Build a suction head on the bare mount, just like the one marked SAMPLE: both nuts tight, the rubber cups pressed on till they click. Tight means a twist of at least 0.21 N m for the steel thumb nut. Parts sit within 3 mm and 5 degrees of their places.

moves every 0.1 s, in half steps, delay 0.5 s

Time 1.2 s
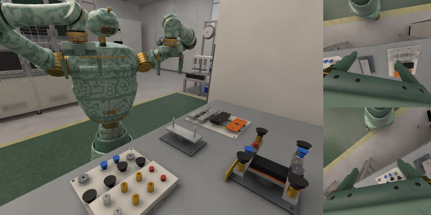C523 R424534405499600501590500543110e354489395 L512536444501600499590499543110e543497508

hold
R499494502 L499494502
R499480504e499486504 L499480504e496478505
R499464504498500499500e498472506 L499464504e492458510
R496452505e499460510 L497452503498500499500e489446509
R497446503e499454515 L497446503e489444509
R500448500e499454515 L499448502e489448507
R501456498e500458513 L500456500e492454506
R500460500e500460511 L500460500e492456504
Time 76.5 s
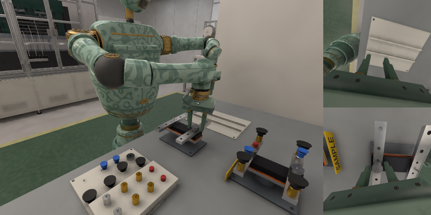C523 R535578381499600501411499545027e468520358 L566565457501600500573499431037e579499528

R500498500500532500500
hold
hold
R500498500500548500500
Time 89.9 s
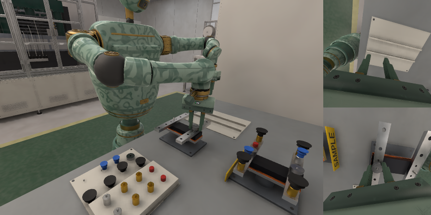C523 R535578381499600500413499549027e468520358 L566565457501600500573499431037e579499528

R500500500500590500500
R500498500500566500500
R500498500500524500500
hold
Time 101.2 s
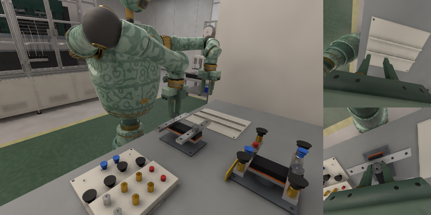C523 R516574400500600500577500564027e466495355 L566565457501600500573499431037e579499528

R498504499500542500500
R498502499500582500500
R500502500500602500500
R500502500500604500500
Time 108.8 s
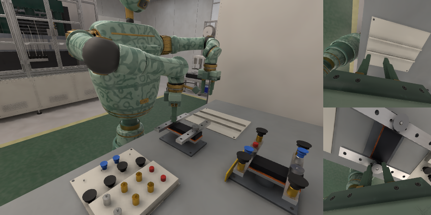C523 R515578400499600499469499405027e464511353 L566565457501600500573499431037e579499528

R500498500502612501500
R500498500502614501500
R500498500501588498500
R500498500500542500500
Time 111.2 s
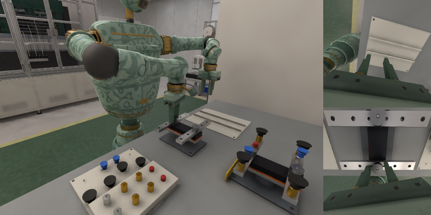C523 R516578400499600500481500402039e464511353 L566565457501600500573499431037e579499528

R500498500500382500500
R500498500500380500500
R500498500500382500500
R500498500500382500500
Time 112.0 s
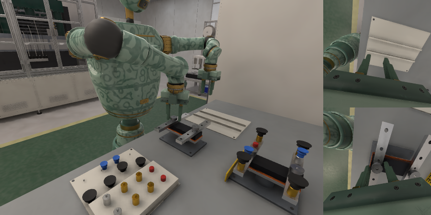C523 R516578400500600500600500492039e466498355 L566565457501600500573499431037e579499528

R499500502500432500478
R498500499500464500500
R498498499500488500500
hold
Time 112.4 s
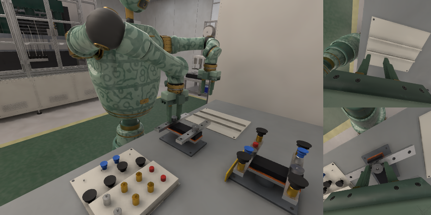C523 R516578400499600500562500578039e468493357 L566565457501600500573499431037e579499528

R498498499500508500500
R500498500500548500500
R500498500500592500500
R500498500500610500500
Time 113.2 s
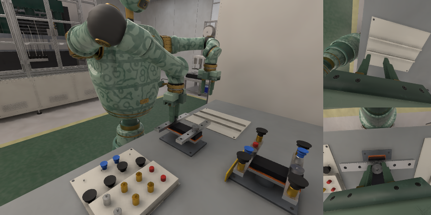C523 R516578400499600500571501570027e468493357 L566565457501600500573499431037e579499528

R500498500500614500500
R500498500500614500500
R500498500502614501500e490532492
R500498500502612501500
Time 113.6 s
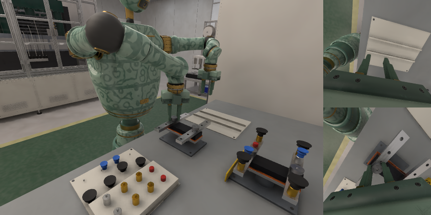C523 R516578400499600500600500493027e466498355 L566565457501600500573499431037e579499528

R500496500502614501500
R500496500502614501500
R500496500502612501500
R500496500502612501500
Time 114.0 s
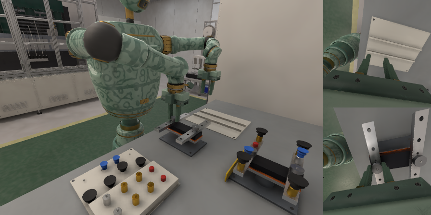C523 R516578400500600500560500420027e465504354 L566565457501600500573499431037e579499528

R500496500502614501500
R500496500502614501500
R500496500500614500500
R500496500500614500500e492540504
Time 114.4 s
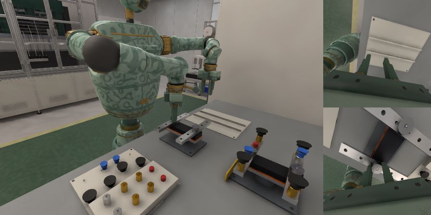C523 R516578400499600499478499402027e464510353 L566565457501600500573499431037e579499528

R500496500500614500500
R500496500500614500500
R500496500503604499500
R500496500503566499500
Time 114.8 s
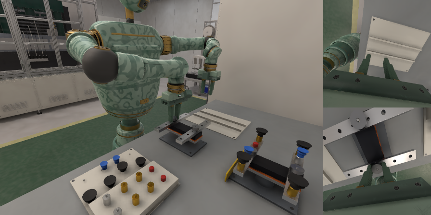C523 R515578400499600500412499452027e462517353 L566565457501600500573499431037e579499528

hold
R500496500500502500500
hold
R500496500500498500512
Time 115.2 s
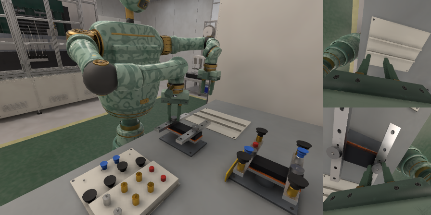C523 R515579400499600500406499533027e461526355 L566565457501600500573499431037e579499528

hold
hold
hold
R499500502500492500500
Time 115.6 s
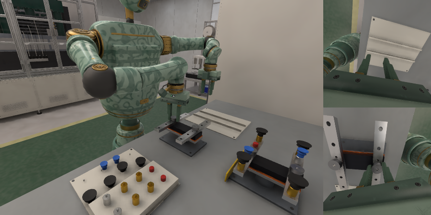C523 R515579400499600500410499543027e460527355 L566565457501600500573499431037e579499528

R499500502500450500500
R499498502500406500500
R497498501498384499500
R498500499498380499500
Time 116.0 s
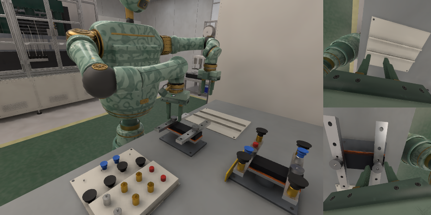C523 R516578400499600500410499543039e460526355 L566565457501600500573499431037e579499528

R500500500500382500500
R500498500500382500500
R498498499500382500500
R497498501500382500500
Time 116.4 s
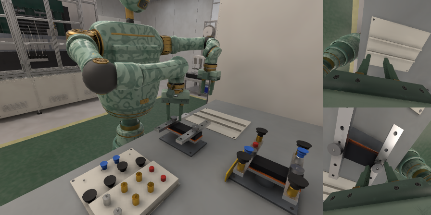C523 R516578400499600500401499485039e462521354 L566565457501600500573499431037e579499528

R499498502501382498500
R500498500501382498500
R500500500500380500500
R500500500500380500500
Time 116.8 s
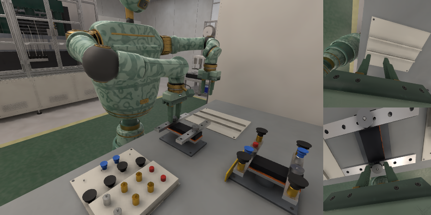C523 R516578400499600500450499414039e463512353 L566565457501600500573499431037e579499528

R498498499500382500500
R498498499500382500500
R500498500501382498500
R500498500501382498500
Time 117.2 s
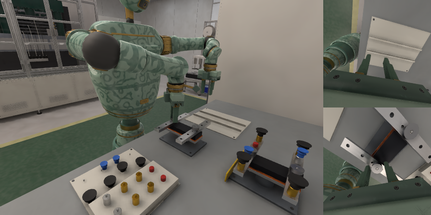C523 R516578400499600500536500407039e465505354 L566565457501600500573499431037e579499528

R497500501500382500500
R499500502498382499500
R500498500500380500500
R498498499500384500500
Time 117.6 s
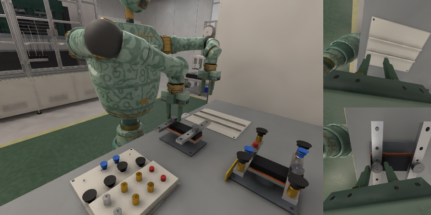C523 R516578400500600500595500470039e466499355 L566565457501600500573499431037e579499528

R500498500500406500500
R499500502500434500478
R500500500500464500500
hold
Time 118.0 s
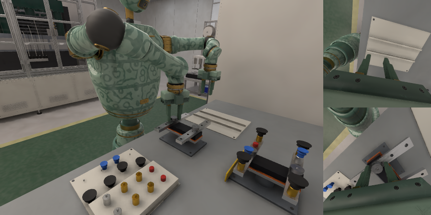C523 R516578400499600500576501565039e468493356 L566565457501600500573499431037e579499528

hold
R498500499500508500500
R498500499500548500500e496514494
R498500499500590500500
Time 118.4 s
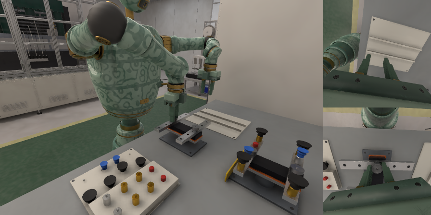C523 R516578400499600500543500590027e468491357 L566565457501600500573499431037e579499528

R498500499500610500500
R500498500500614500500
R500498500500614500500
R500498500502614501500
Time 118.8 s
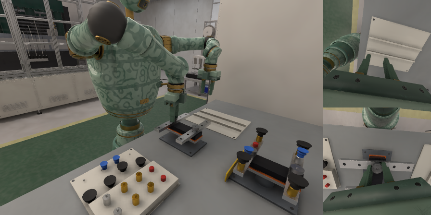C523 R516578400500600500563500577027e468492357 L566565457501600500573499431037e579499528

R500498500502614501500
R500498500500614500500
R500498500500614500500
R500498500502612501500
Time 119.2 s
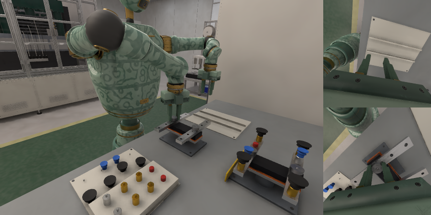C523 R516578400500600500599500514027e467496355 L566565457501600500573499431037e579499528

R500498500502612501500
R500498500502614501500
R500498500502614501500
R500498500502614501500e492536497
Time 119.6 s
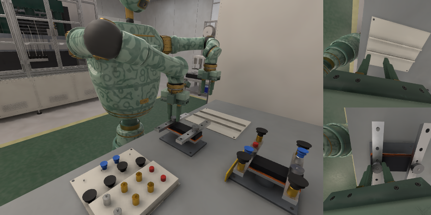C523 R516578400500600500575500434027e465502354 L566565457501600500573499431037e579499528

R500498500502614501500
R500498500502614501500
R500498500502614501500
R500498500502612501500
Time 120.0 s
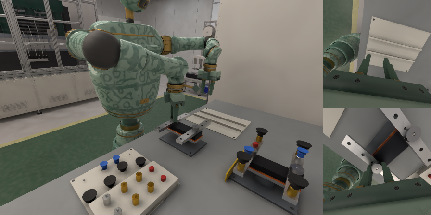C523 R515578400500600499500499400027e464508353 L566565457501600500573499431037e579499528

R500498500502612501500
R500496500502614501500
R500496500502614501500
R500496500500604500500
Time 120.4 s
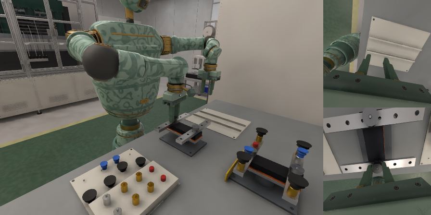C523 R515578400499600499424499435027e463515353 L566565457501600500573499431037e579499528

R500496500500566500500
hold
hold
hold
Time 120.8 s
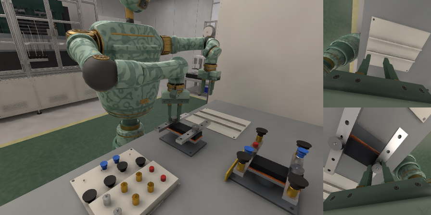C523 R515578400499600500403499525027e461523354 L566565457501600500573499431037e579499528

R500496500500500500512
hold
hold
hold
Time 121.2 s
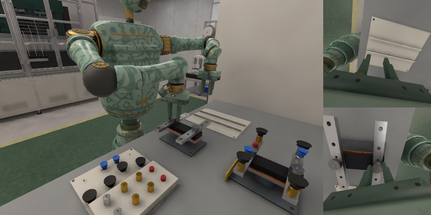C523 R515578400499600500410499543027e461525355 L566565457501600500573499431037e579499528

R499500502500472500500
R499500502500424500500
R497500501500392500500
R497500501500382500500
R498500499501380498500
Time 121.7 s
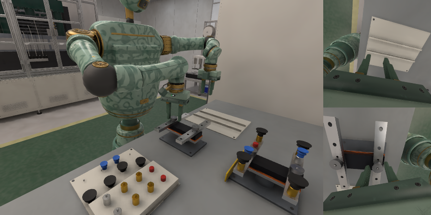C523 R516578400499600500410499544039e461525355 L566565457501600500573499431037e579499528

R500498500501380498500e503472497
R500498500500382500500
R499498502498382499500
R497498501500382500500
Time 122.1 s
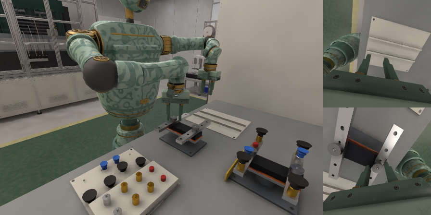C523 R516578400499600500403499475039e462518354 L566565457501600500573499431037e579499528

R498500499500382500500
R500500500501382498500
R499498502501380498500
R500498500500382500500
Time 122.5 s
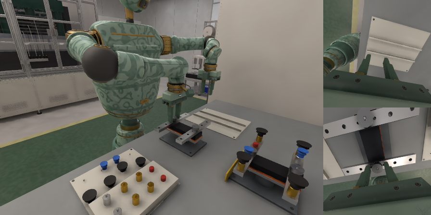C523 R516578400499600500460499408039e464511353 L566565457501600500573499431037e579499528

R498498499500382500500
R498498499500382500500
R498500499500382500500
R500500500500388500500
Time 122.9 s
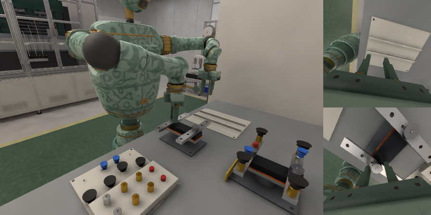C523 R516578400500600500536500407039e465504354 L566565457501600500573499431037e579499528

R499498502501400498500
R499498502500428500500
R500498500500466500500
R500500500500492500478
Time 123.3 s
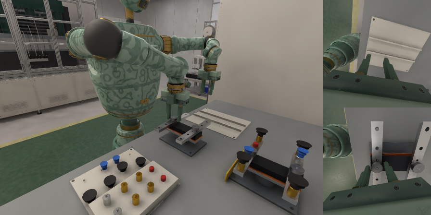C523 R516578400499600500595501470039e466498355 L566565457501600500573499431037e579499528

hold
hold
hold
R498498499500526500500
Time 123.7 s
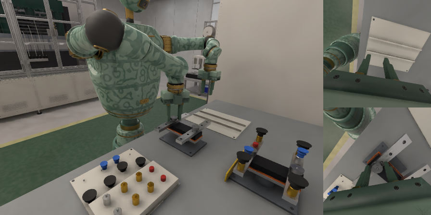C523 R516578400499600500594501533039e467495356 L566565457501600500573499431037e579499528

R498498499500572500500
R500498500500604500500
R500498500500616500500
R500498500500616500500
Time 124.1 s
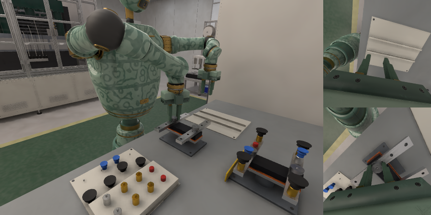C523 R516578400499600500594501534027e467495356 L566565457501600500573499431037e579499528

R500498500500616500500
R500498500502616501500e490534492
R500498500502616501500
R500498500502616501500
